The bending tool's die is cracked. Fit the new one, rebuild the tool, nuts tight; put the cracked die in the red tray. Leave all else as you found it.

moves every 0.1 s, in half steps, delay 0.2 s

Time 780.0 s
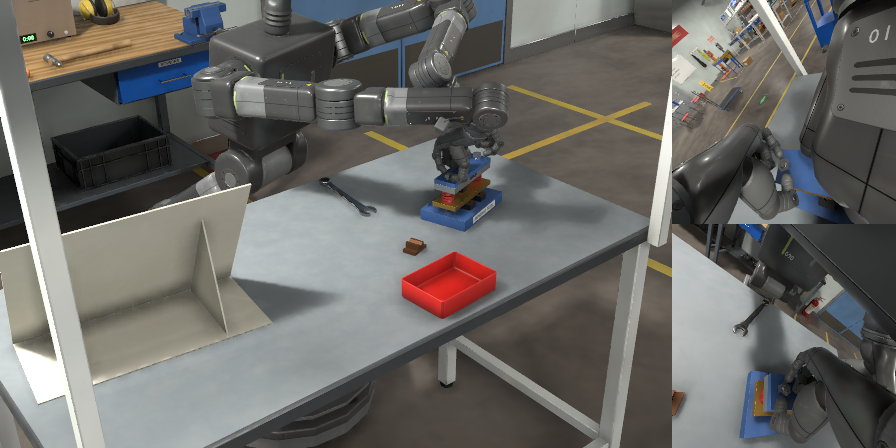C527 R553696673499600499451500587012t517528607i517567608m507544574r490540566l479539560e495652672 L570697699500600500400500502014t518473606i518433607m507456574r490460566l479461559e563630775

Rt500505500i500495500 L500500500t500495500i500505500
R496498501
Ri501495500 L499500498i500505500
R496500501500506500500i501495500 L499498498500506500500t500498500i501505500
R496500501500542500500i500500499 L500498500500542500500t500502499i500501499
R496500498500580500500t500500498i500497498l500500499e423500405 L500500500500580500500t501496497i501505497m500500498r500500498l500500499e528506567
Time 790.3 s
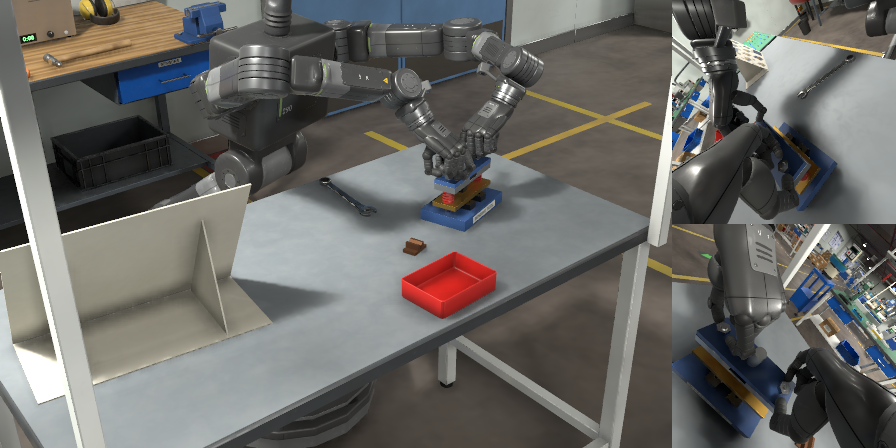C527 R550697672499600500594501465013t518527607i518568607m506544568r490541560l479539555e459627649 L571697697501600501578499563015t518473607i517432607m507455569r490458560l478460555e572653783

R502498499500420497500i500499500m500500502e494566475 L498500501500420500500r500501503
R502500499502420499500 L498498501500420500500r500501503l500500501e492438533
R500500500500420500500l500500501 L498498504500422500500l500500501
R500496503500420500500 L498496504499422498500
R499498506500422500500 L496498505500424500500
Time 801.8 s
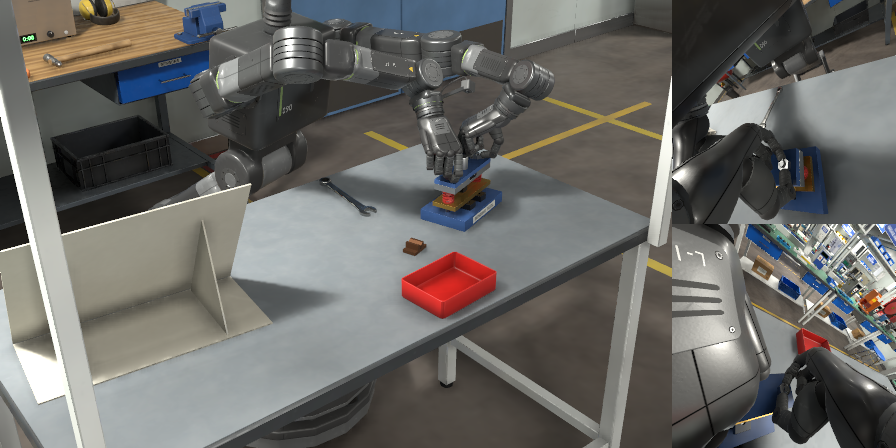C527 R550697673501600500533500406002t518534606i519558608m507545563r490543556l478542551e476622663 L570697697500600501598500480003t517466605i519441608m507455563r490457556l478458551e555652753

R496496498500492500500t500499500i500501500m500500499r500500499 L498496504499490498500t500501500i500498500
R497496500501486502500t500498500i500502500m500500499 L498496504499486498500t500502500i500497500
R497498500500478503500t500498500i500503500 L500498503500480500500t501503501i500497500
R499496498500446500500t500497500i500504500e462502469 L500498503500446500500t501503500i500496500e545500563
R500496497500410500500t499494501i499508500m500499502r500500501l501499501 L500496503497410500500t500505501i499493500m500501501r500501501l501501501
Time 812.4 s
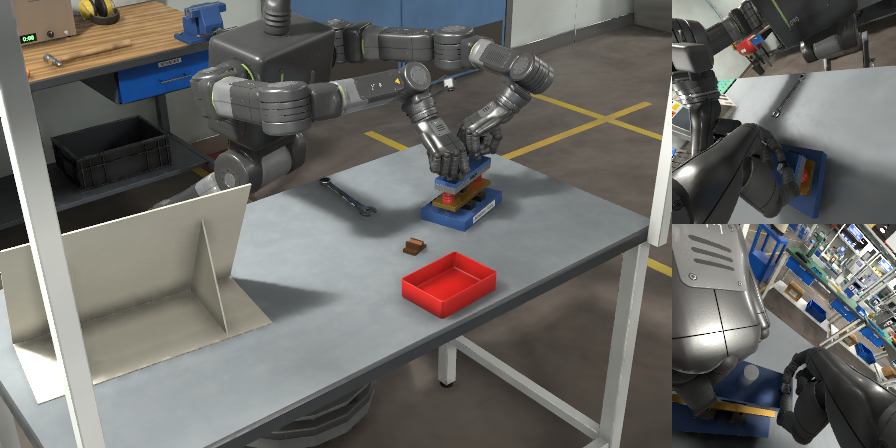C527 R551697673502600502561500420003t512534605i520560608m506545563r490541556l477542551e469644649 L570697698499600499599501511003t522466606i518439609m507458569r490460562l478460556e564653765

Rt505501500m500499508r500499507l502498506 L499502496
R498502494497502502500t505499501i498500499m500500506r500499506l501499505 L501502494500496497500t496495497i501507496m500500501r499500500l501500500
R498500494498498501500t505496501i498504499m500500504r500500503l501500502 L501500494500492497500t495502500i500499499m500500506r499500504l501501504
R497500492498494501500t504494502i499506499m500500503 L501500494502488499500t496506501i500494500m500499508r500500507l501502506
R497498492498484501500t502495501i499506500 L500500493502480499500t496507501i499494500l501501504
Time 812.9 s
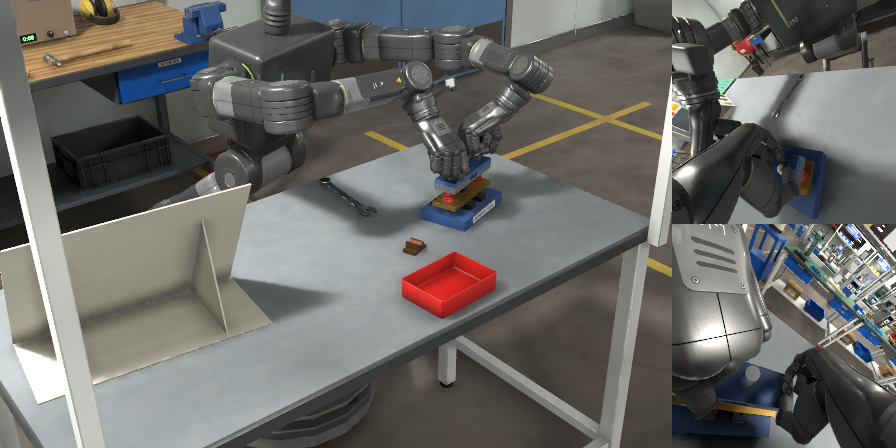C527 R551697674501600501560500420004t514533606i519561608m506544571r490540564l478540558e470644649 L570697698499600499599501512002t522466605i518440608m507457566r490460559l478459554e564653765

R498498497498454501500t500497500 L499498498502448499500m499499503r500499503l501501502
R498498501500422500500e446510468 L501494504500414497500e543494600
R500498503500404500500 L500494507502394499500m500500501
R501498504502402499500 L499494506500390500500e529478608
R501498502502404499500 L500498503498392501500
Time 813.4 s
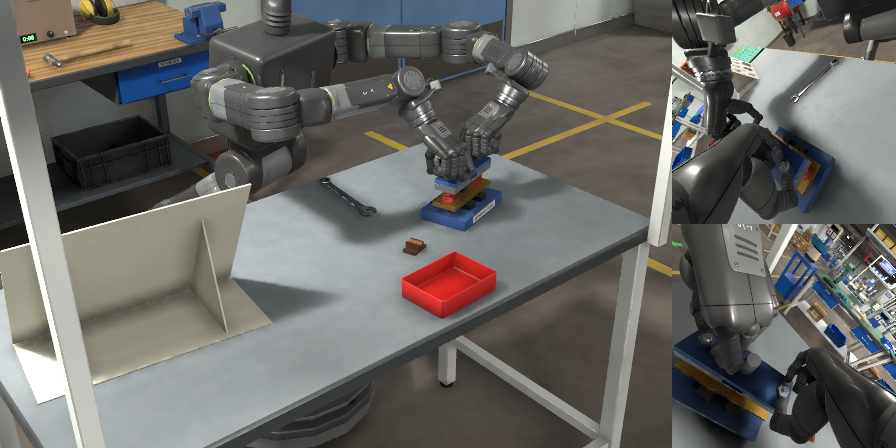C527 R551697672499600500586501449013t517527607i518567607m506544574r490540566l478539559e464645645 L571697697501600501585499553013t517473606i517433608m506456574r490460566l479461560e570653776

R502498499502408499500 L501498502497396500500e505446574
R503498498502416499500 L498500501499406498500
R502498499502422499500 L497496502499414498500e486422528
R498498501500430497500 L497496502498424501500
R498498501500456497500 L500494503498452501500
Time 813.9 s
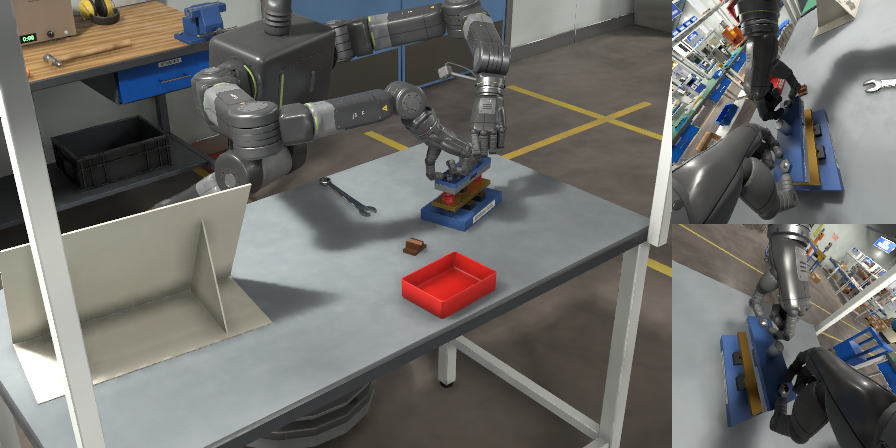C527 R552697672499600500597501525013t517527607i518567608m506544574r490540566l478539559e455651641 L571697697501600501513499599013t517473606i517433608m506456574r490460566l479461560e573643798

L498496501
hold
hold
hold
hold
hold
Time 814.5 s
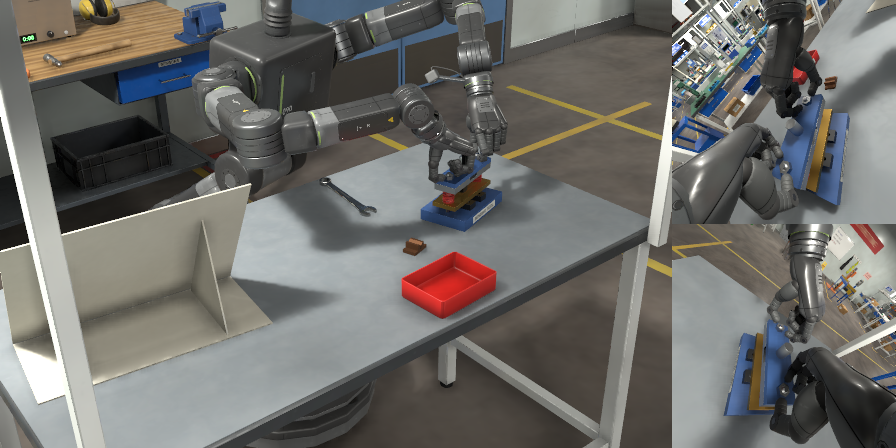C527 R552697672500600501587500549013t517527607i518567608m506544574r490540566l478539559e457656641 L571697698500600500484500599013t517473606i517433608m506456574r490460566l479461560e571633799

R500498500
R500498500498500501500
Re505492504
hold
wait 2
R498500501500496500500 L498500504500470500500
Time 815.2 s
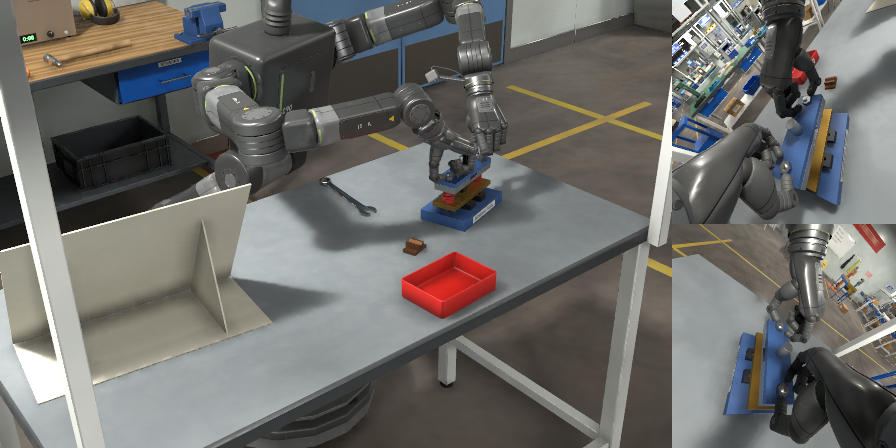C527 R552696671499600500587501549013t517527607i517567608m506544574r490540566l479539559e457654641 L571696698500600500485500599013t517473606i517433608m506456574r490460566l479461560e571633799

R497500502502492499500 L498502507500440500500
R495500504502490499500 L496500505499428498500e490482477
L498498501499450498500
L500498500500476500500
L500498500500494500500
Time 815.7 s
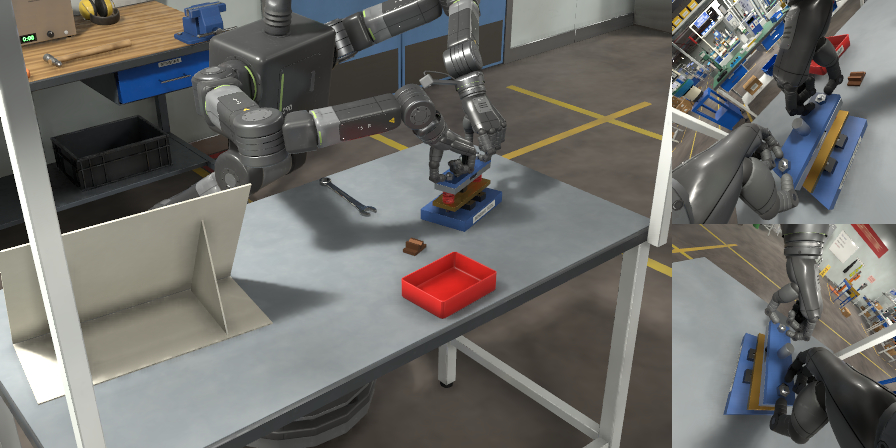C527 R552697672500600501585500553013t517527607i518567608m506544574r490540566l479539559e457655641 L571697699500600500454500589013t517473606i517433608m506456574r490460566l479461560e569628797

L498498501
hold
R498500501t500505500i500495500 Lt500495500i500505500
L498500501
R500502500i500495500 Li500505500
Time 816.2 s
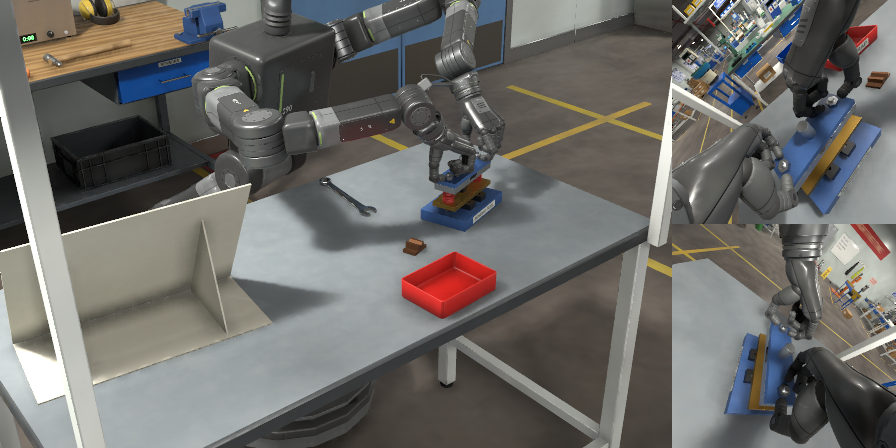C527 R552697672500600501584500554013t517527607i518567608m506544574r490540566l479539559e457656641 L571697698500600500445500584013t517473606i517433608m506456574r490460566l479461560e569629796

Ri500495501 Li500505500
R498502501498512501500t500501500 L498500501500516500500t500499500
R497502502498540501500t500502500i500498500 L498500501500546500500t500498500i500500499
R496504501498562501500t500501498i500497498 L500500503500570500500t500497500i500499500
R494504502500572500500t501508496i501491496m500500498r500500498l501500498e486466498 L498502501500578500500t500498499i500504499
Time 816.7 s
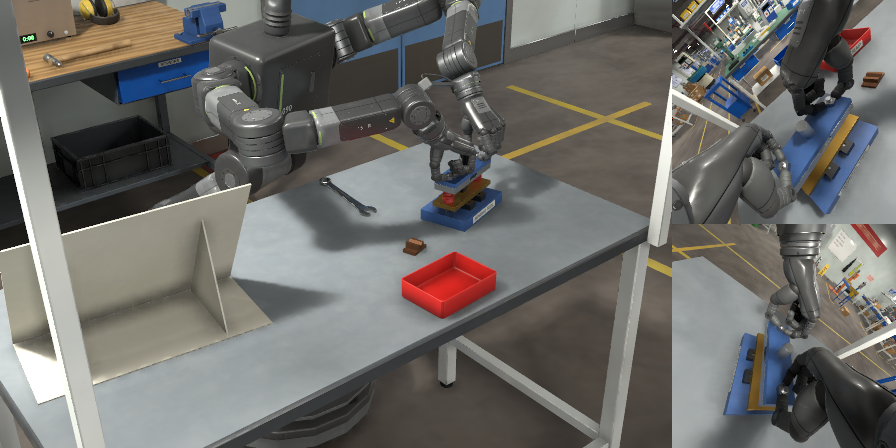C527 R553697672500600501587500549004t517532607i518560608m507543574r490540566l478539559e457655641 L571697698500600500452500588005t517468607i518440608m507457574r490460566l478461560e569629796

R494504502500572500500t502512494i502487494m500500497r500500497 L499502498500580500500t501493496i502510496m500500497r500500498l500499498
R496506501500574500500i502488494l501500497 L496502498500582500500t501488493i503515492r500500497l501500497
R494508499501576502500t502510496i502489495m499500497r500500497 L494502499500584500500t501489495i503513493m500500497r500500497l501500497
R493514500501576502500t502507498i501494498m499500497r499500497l501501498e533480518 L490500497500586500500t501491497i502511494m499500497r500500497l501499498
R493514500498576501500t503506499i501496499m499500497r499500497l501501498 L487500500502588499500t500492497m499500497r500500497l501499498
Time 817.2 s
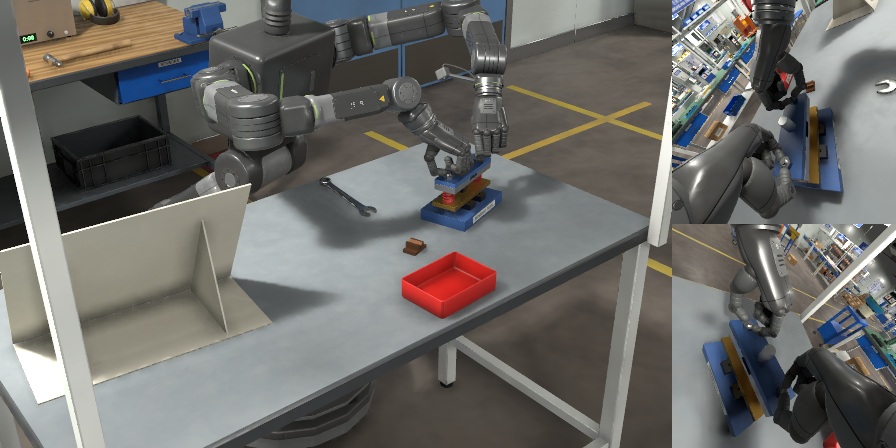C527 R552695672501600501599500489001t516534604i519555605m508544572r491540563l478539557e455647641 L572697698500600500516500599002t518465605i518441608m507456573r490460564l478461557e573642799

R493514500498576501500t503505499m499500497r500500497l500501498 L482500503502588499500t499500501i499502499m500501503r499500503l501500503
R493514500500578503500t503503499i500497499r500500497l500501498 L482500506500590500500t498499500i500505498m500501503e485522424
R494514502500578503500t503502500i500498500m500500497r500501497l500501498 L485500504500588500500t499496499i501506497m500500499r500499500l501500500e476512415
R495514504498566501500t503501500m500500497l501501498 L484500505502576499500t499500501i500501499m499500502r500500501l501500501e474508422
R497514502498538501500m500500497 L486500511502546499500e483504455
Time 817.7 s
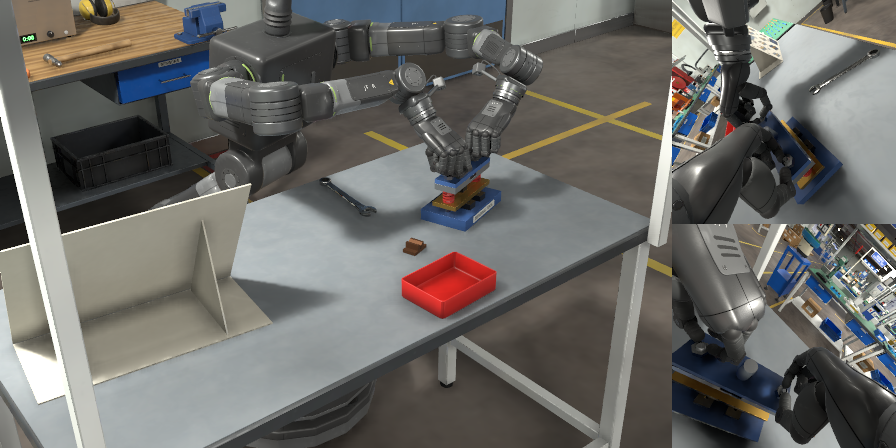C527 R551695672501600501572500431000t515535604i520555606m506545568r491540559l477541553e465643646 L572697696499600499578501563000t518464605i518441609m507457573r490460565l478461559e572652785

Rt503500501i500499501m500500497r500502499 Lr500500502
Ri499499501m500499498
R500512503i500498501m500499500r500501501
Ri500498501l501499501 Lt502497499i500503499
Rm500500501 Lt502500499i500501499
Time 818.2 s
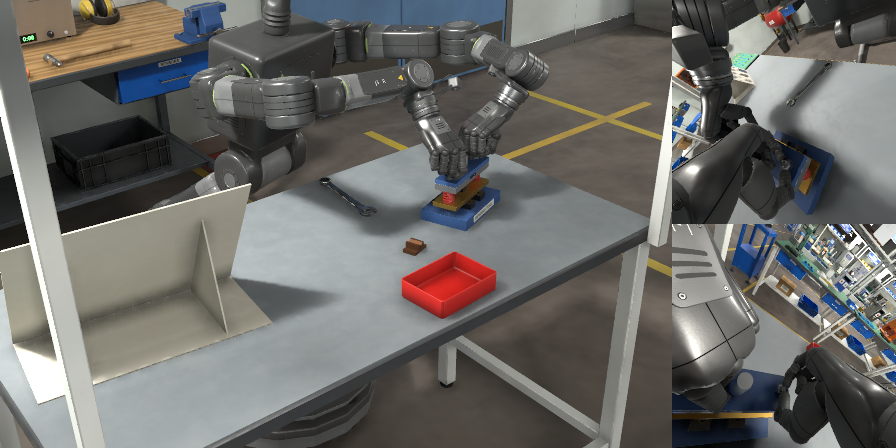C527 R551696672501600500554499416000t517536604i519556606m507545564r490543556l478542552e471641651 L570697697499600500592501539003t516466607i518440609m506457575r490460566l479461559e569653775

R498510504501498502500t500501500i500499500 L498498507502496499500t501506499i499494498
R499508506501494502500t499500500i500501500m500500499r500500499l500501499 L494496509502494499500t500507500i499493499
R499506506501490502500t500499500i500501500 L494492509499490498500
R498506504501484502500t500497501i500502500 L496494505499486498500
R498504504500456500500t500496502i499503501e470504480 L500496503500462500500
R500504503500422500500t500494501i499506501m500500501l500500501 L501498502500432500500t500500499i500501500
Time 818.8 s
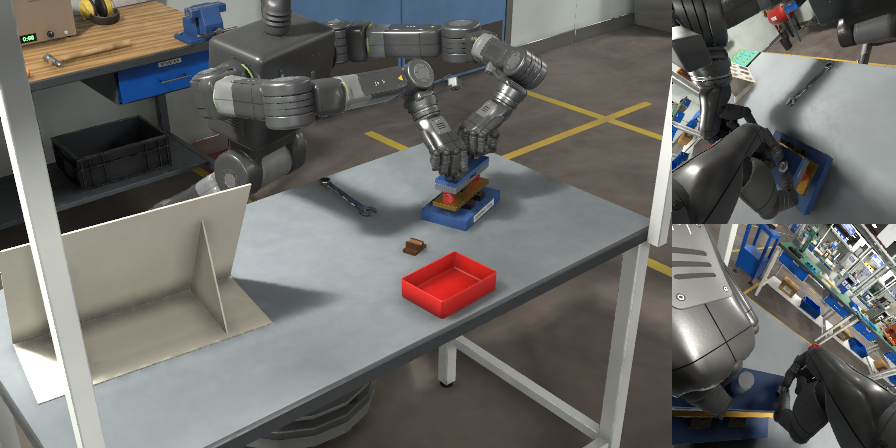C527 R551696673501600500557500418000t517536604i519556605m507545564r490543557l478542552e471642650 L569697698500600500590500543013t518473607i517433607m506457575r490460566l479461559e570653778

R498504501501400502500t500492501i498510502m500499505r500499502l500498504 L501498504500414500500e519482581
R497504500501394502500t500490503i498511503m500499507r500498506l500499503 L500496503499410498500
R499502498500400500500m500499507l501498504 L500496503497414500500
R502498499500406497500t501499501i500501501m500500505r500499505l501499504e470528483 L498498501498418501500e498454547
R503496500500410497500t500502500r500500504l501499504 L498498504498422501500e490436527
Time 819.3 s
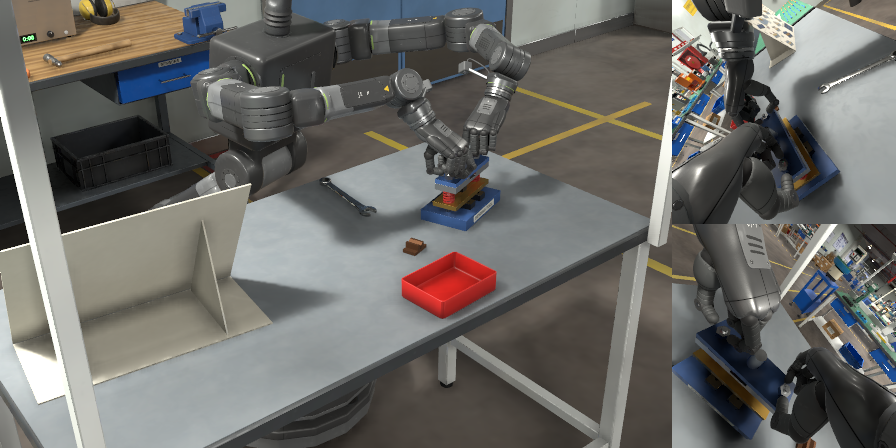C527 R551697673498600501595502469012t517527605i517566607m507543569r491541559l478540555e459645643 L570697699501600501554499584013t518473606i517434608m506457575r490460566l479461559e574649793

R501496502502412499500t500503500i500498500 L498496504500422500500
R500496500502418499500m500500501 L498498504500428500500
R500498500503446498500 L498498501498452501500e486456498
R500498500500476497500 L498498501
L498498501500496500500
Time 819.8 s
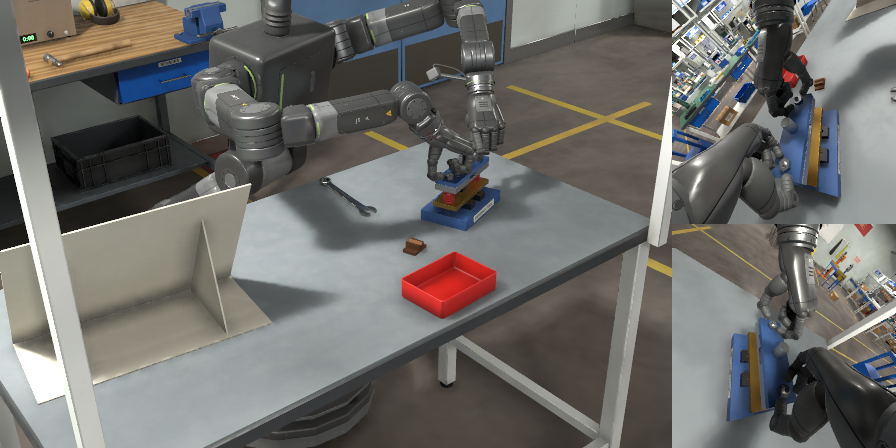C527 R552696672498600500590501544013t517527606i517567608m507543574r491540566l479539559e457653641 L570697699500600501489499599013t518473606i517434608m506457575r490460566l479461559e571635801

hold
hold
R498492501t499493500i499506500 L498500501500504500500t500496500i501505500
R498482501t499490501i499509500 L497502500502506499500
R498464501 L498502501502506499500t500496500i501505500
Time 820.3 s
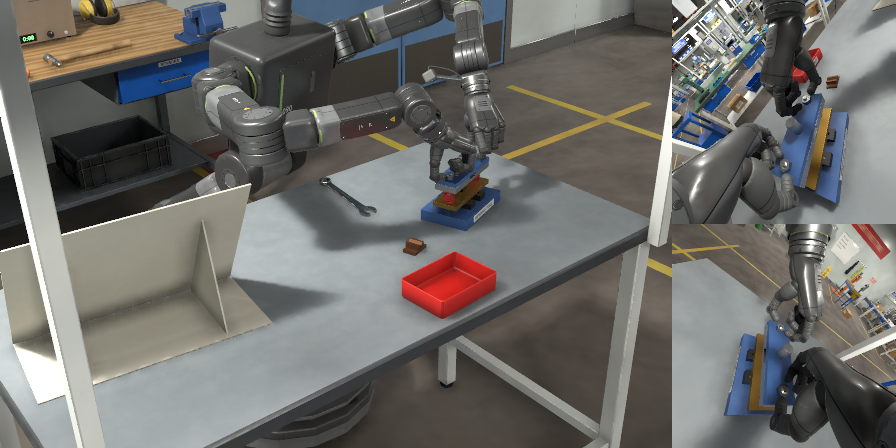C527 R552696672499600500585500553012t517528607i517567608m507543574r491540566l479539559e458654641 L570697699500600500480500598013t518473606i517434608m506457575r490460566l479461559e570632800

R498452501t500496500 L498502501i499500500
R497448502t500499499 Lt500498501
R494458499500504500500 L497500502500504500500t500498501i500499500
R482490479500526500500 L496500501498522501500t500497500
R465526454501552502500 L497500500498544501500t500499499i500503499m500500499
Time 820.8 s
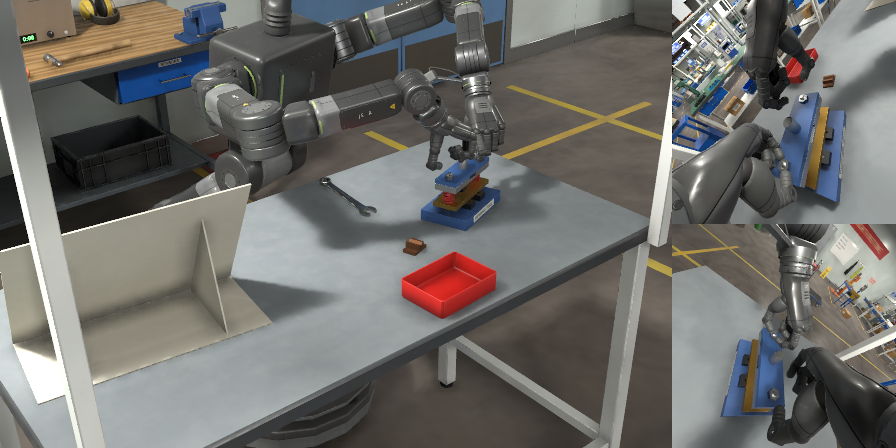C527 R552688672500600500585500553026t516518607i516576608m507543574r491540566l479539559e458651642 L570697699500600501484499599006t518468606i518437608m506457575r490460566l479461559e571633800

R449556433500576500500 L499500498500556500500t501493496i502509496m500500497r500500498l500500498
R443572421500588500500 L497500500500560500500t501487493i502514493r500500497
R437576417500592500500 L497500500500560500500t501486492i503515492m500500497r500500497l501500497e508546477
R439576419500594500500 L496500501500562500500i503514492m500500497r500500497
R443568425499588498500 L496500501500560500500t500487493m500500497r500500497l501499498
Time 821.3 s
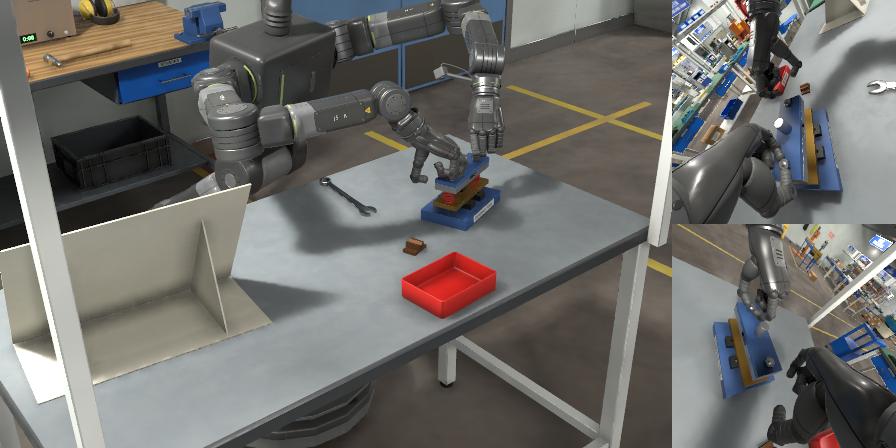C527 R543695660499600501600501509026t516518606i516576608m507543574r491540566l479539559e444651637 L570697699500600500519500598004t519466606i518438608m506457572r490460564l479461558e573642800

R452558436499576498500 L496500501500554500500i501513493m500500497r500500497l500500498e497524460
R470536460500548500500 L497500502500536500500t500488494m500500497r500500497l500500498
R486516485498522501500 L497500502500518500500t500489494m500500497r500499497l500500498
Li502511494m500500497l500500498
Lt499490495i502510495m500500497r500499498l500499498
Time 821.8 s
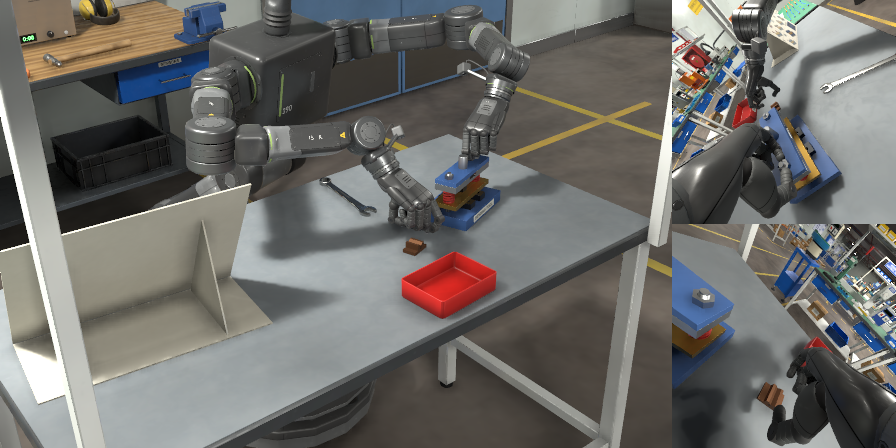C527 R531711643501600501583500445026t516518606i516576608m507543574r491540566l479539559e434656635 L570697698500600500560500580003t519466606i518439608m506457567r490460560l479461554e573649792

Lm500499498
L500500503t499491495r499499499
Li502510495m500499499l500499499
Lt500491496r499499499
Li502509495r500499499
R501496502 Lt501491496l500499500
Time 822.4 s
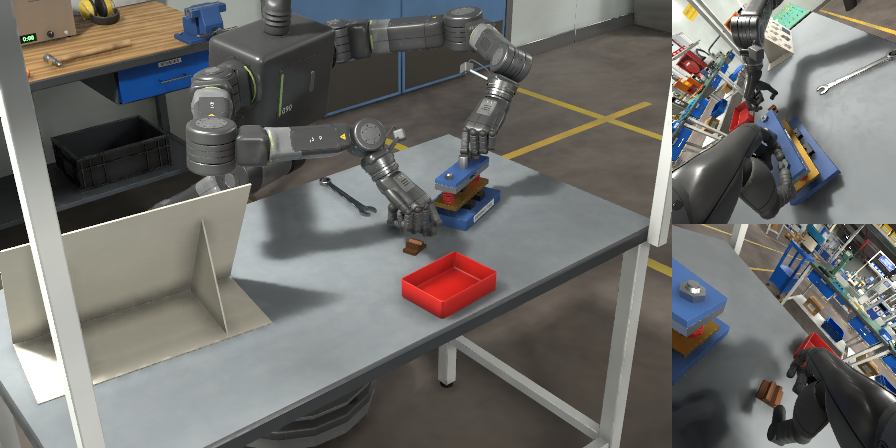C527 R530712642500600500582500442026t516518606i516576608m507543574r491540566l479539559e434656635 L570697699500600500563500578004t518466606i518439608m506455563r490458556l479459551e573649791

hold
hold
R500498503
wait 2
R500512503 Lt501495498i501505497
R501524504500498500500 L498500501t500499500i500501500
R501528504 L498498501t500501500i500499500
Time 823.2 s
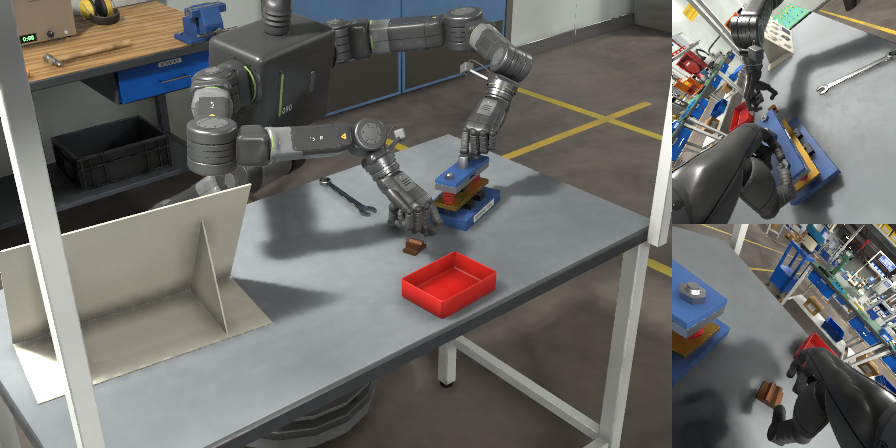C527 R530712642500600500582500442026t516518606i516576608m507543574r491540566l479539559e435656635 L570697699500600500563500578005t518466606i518438608m506455563r490457556l478458551e573649791

R501522502 L498496501t500502500i500498500
R500520500e506504501 L498490501t500503501i500498500
R498520501 L500480503t500503500i500497500
L498464501t500503500i500497500m500500501
L498452501i499498500m500501505r500503503l500500503
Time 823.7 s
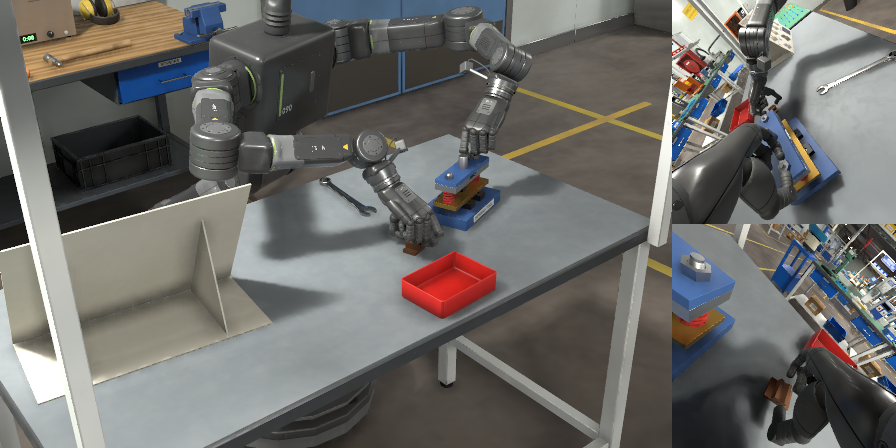C527 R531719643500600500582500443026t516518606i516576608m507543574r491540566l479539559e436659635 L570696698500600500563500578009t518469606i518436608m506455563r490457556l478458551e573649791

R498498501 L498446501t499502500m500500506r500502506l501502505
L500450503m500500506r500501505l501504504
L500466503m500500506r500500503l501502504
Lm500501505r500500502l500501503
R500498503 Lr500500502l500500502
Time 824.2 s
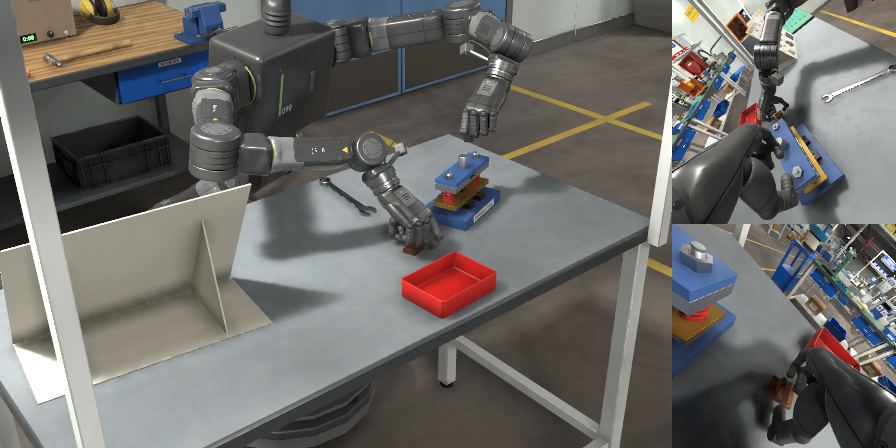C527 R531720643500600500582500443026t516518606i516576608m507543574r491540566l479539559e436659635 L570685698500600500562500578013t517473606i517434608m506456570r490460561l479461556e573645791

Lr500500502l500500502
Lr500500502
Rt500505500i500495500 Lr500500502
R500498500 Lr500500502
Ri501495500
Ri501495500
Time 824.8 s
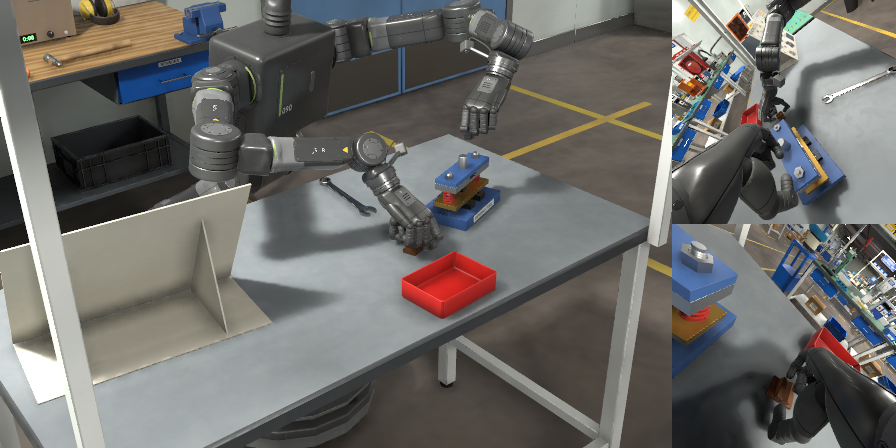C527 R531720643500600500582500443022t516521606i516573608m507543574r491540566l479539559e436659635 L570685699500600500562500578013t517473606i517434608m506457574r490460565l479461560e572644791

Ri501495500
Rt501502500i501495500
Rt501503500i499500500
Rt500501500i499500500
Rt500503499i500496498m500500499r499500499
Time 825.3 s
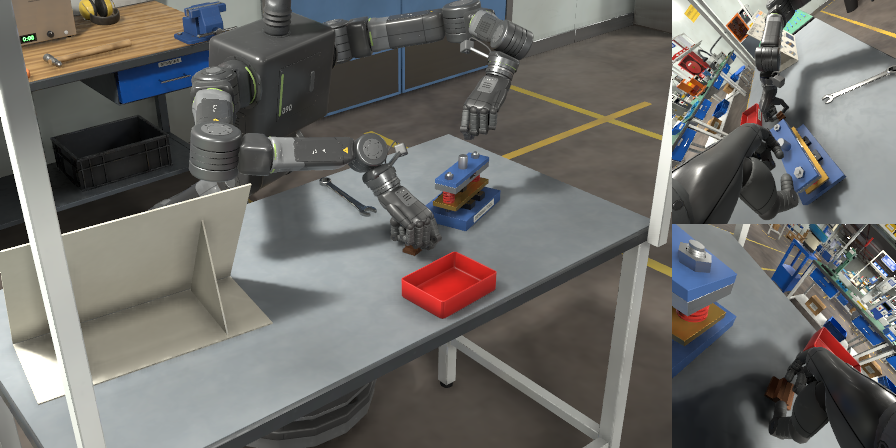C527 R531720642500600500582500443016t517524607i518566608m507543574r491540566l479539559e436659635 L570685698500600500562500578013t517473606i517434608m506457574r490460566l479461560e572644791

Rt500506498i501492497m500500497r499500497l500500497
Rt501508497i502490496
Rm500500497r500500497 L500498503500494500500e500494500
R500494503t501509497i502489496m500500497r500500497l501501498 L502498503499464508500e503490530
R500490503t500509497m500500497l501501498 L506496508496430518500
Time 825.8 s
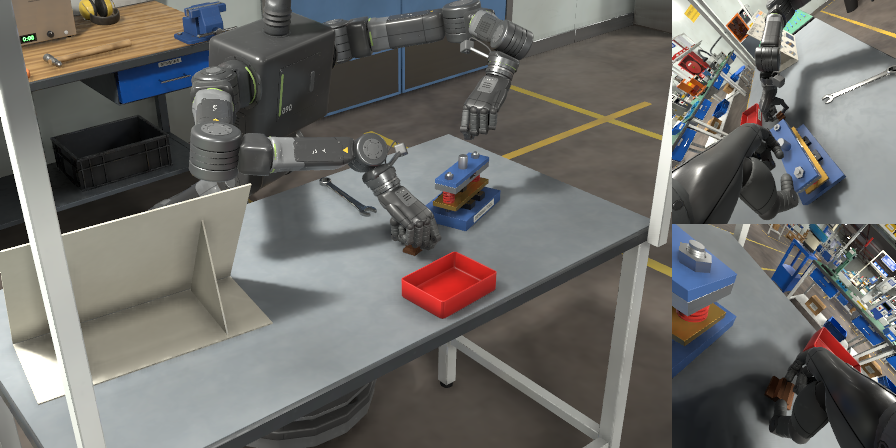C527 R531720642500600500582500443014t517525606i518566608m507543571r490540563l479539557e436659635 L570685698500600500562500578013t517473606i517434608m506457574r490460566l479461560e572644791

R500482503m500500497r500500497l501501498 L507498512492412523500
R500470500m500500497l500500498 L504496515491408524500e498472574
R502452496502496499500t500509496m500500497r500501497l500500498 L502496513492412523500e490454560
R503434488502492499500 L501496512492416523500e480434543
R509440466501476502500m500501498r500501498l500501498e493472500 L502498509494424522500e475430524
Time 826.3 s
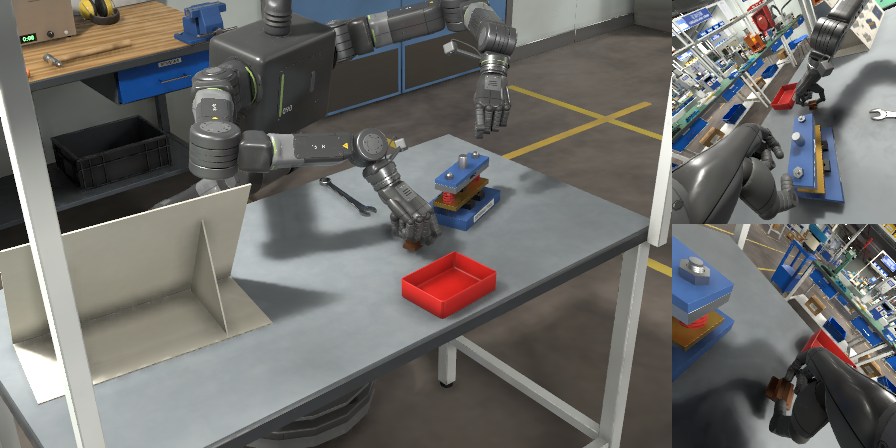C527 R531716642500600500582500443014t517525607i518566608m507543566r490540559l479540554e435658635 L571685700486599491503509600013t517473606i517434608m506457574r490460566l479461560e573640804

R519460436501456502500e493482500 L502498509496430521500e472432509
R525472416500444500500 L500496507496436518500e473438500
R524478409499442498500m500501499r500501499l500501499 L499498508496438518500e482462499
R523476408499442498500 L499496508495438516500e496492498
R523478410499442498500 L502498509496440515500e510520497
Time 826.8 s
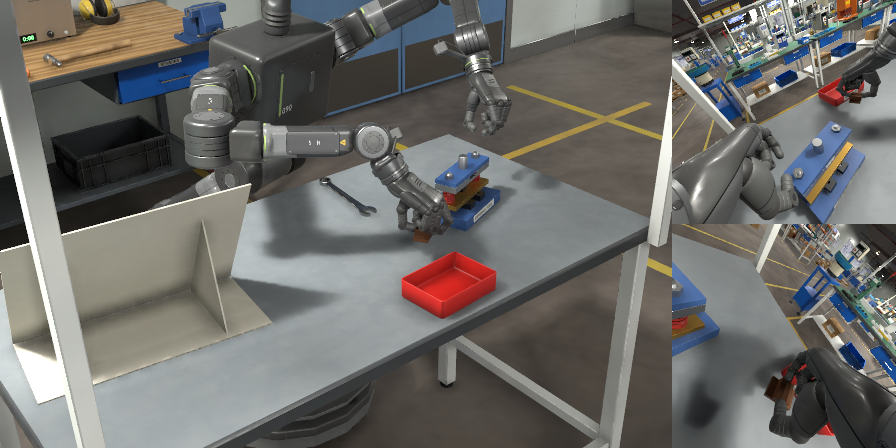C527 R535705629499600502596502472014t517525607i518566608m507544564r490541557l478541551e434653635 L571684701479595476443508581013t517473606i517434608m506457574r490460566l479461560e567624811

R521480424499450498500 L505496506496454511500e511522494
R515490444499460498500
R512492453499468498500
R510490457499472498500
R510490463499474498500
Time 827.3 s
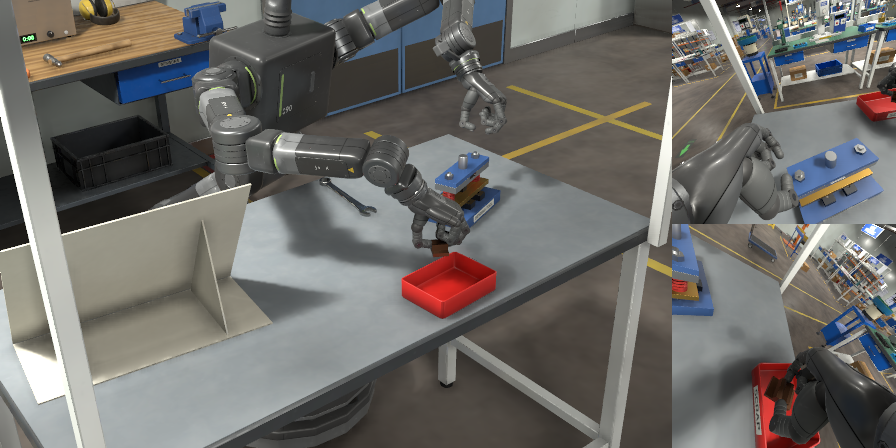C527 R541702609499600502599501514015t517525607i518566608m507545563r490542556l478542551e447657637 L572684702481592466417504555013t517473606i517434608m506457574r490460566l479461560e568625811

R506496478500482500500
R501498492498492501500
hold
R496496501497500500500
L497498502
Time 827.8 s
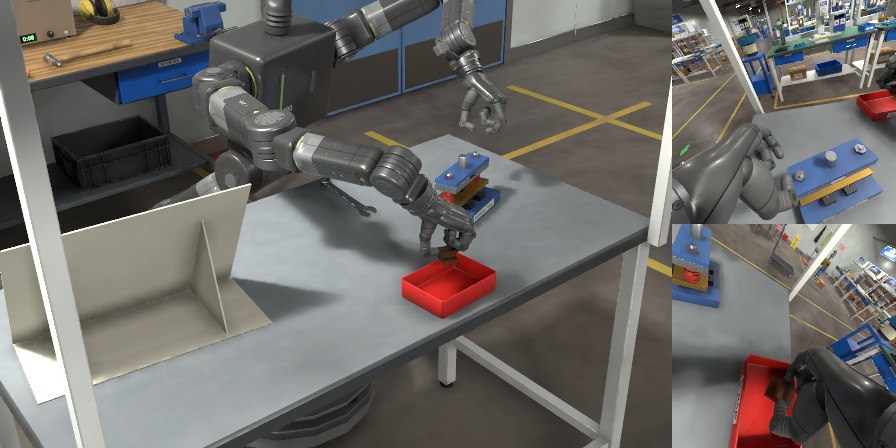C527 R543701602499600502596500529015t517525607i518566608m507545563r490542556l478542551e463657644 L572684702481592466417504556013t517473606i517434608m506457574r490460566l479461560e568625811

hold
hold
hold
R499528506
R499558508
R499572508
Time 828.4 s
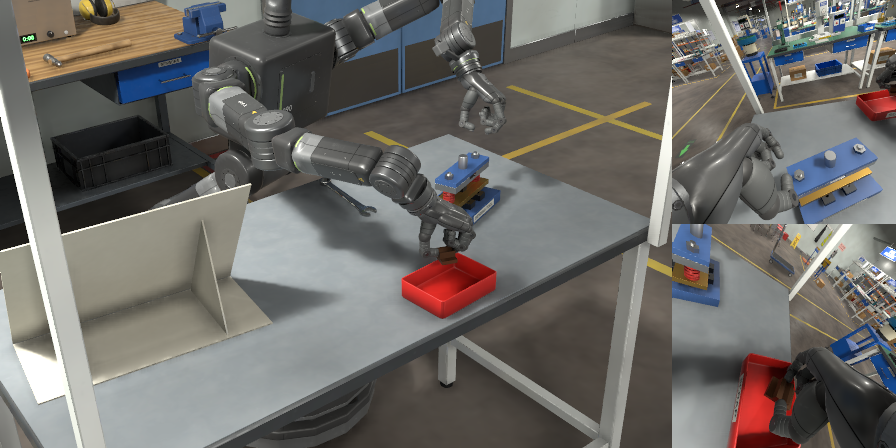C527 R543701602500600501596500529015t517525607i518566608m507545563r490542556l478542551e462657643 L572684702481592466417504556013t517473606i517434608m506457574r490460566l479461560e568625811

R498560504
R498546504
R498532504
R498516504
R498504504
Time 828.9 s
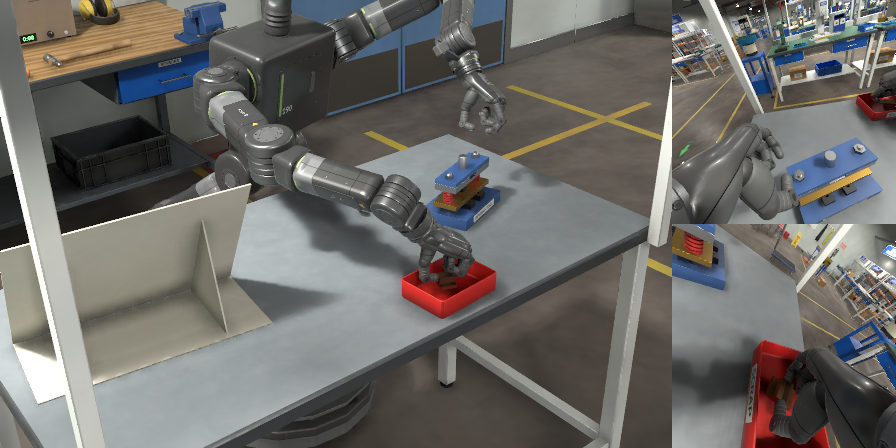C527 R543717602499600501596500529015t517525607i518566608m507545563r490542556l478542551e462665643 L572684702481592466417504556013t517473606i517434608m506457574r490460566l479461560e568625811

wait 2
Rt500505498i501494498
R497496502t501500500i500499500
Rt500499500i500501500
R498492504t500498500i500502500
R500484503t500497500i500502499
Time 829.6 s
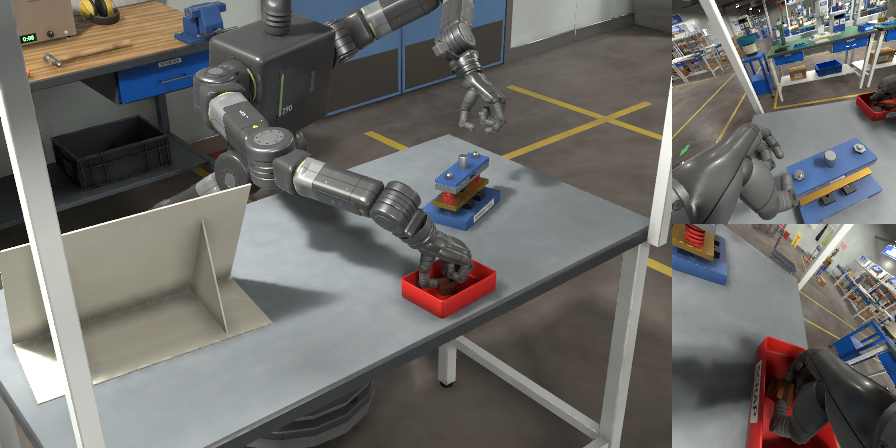C527 R543719603499600501596500529015t517525607i518566609m507545563r490542556l478542551e462667643 L572684702481592466417504556013t517473606i517434608m506457574r490460566l479461560e568625811

R498472501t499497500i499503499
R498454501t499494500i499507500m500499504r500500503l500498503
R498438504t499497499i499506500m500500506r500499504l500499503
R499430516503506500500m500500506r500498507l501498506e487462492
R500434533507512500500m500500506l500499504
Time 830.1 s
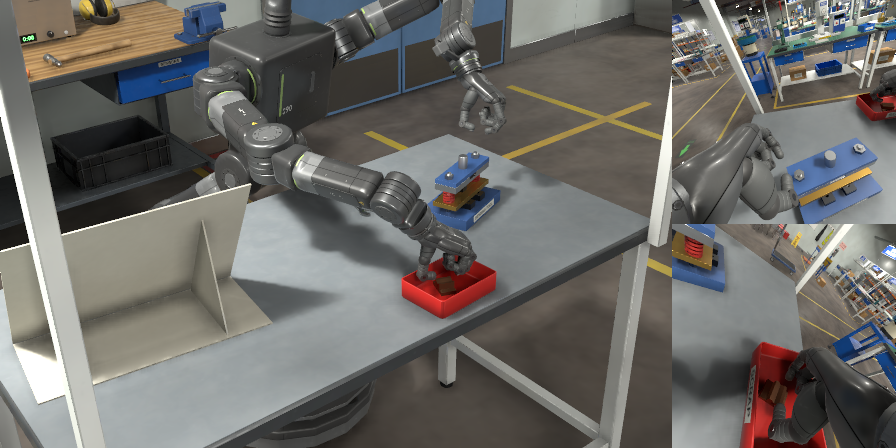C527 R543712603500600501596500529024t516519607i517573608m507544566r490542558l478541552e461664643 L572684702481592466417504556013t517473606i517434608m506457574r490460566l479461560e568625811

R505446559510522497500m500499505r500500504l500500503
R510460583515530496500r500500502l500500502
R510466603518538494500r500500502
R509464616521542494500e439474486
R508462627524546495500l501500501e451464492
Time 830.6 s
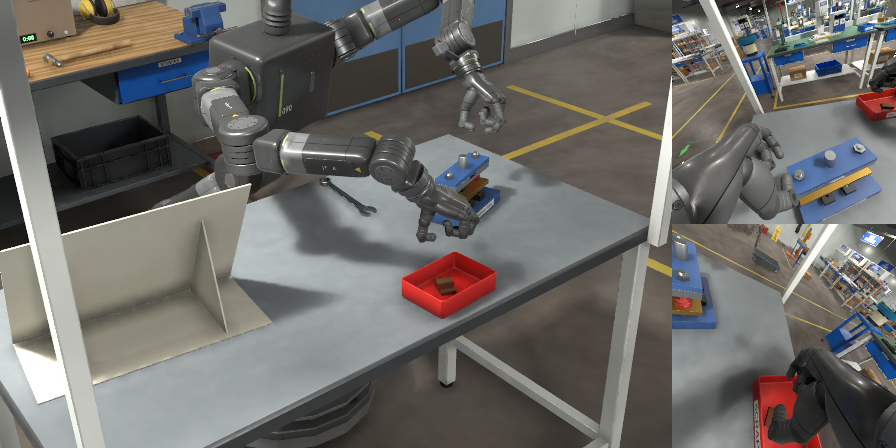C527 R544699616502600509599497512025t516519606i516575608m507544574r490540565l478540558e451658639 L572684702481592466417504556013t517473606i517434608m506457574r490460566l479461560e568625811

R510460633524546495500e470460497
R512462632524546495500
R512462629524548495500
R510462623524546495500
R508466617522544493500
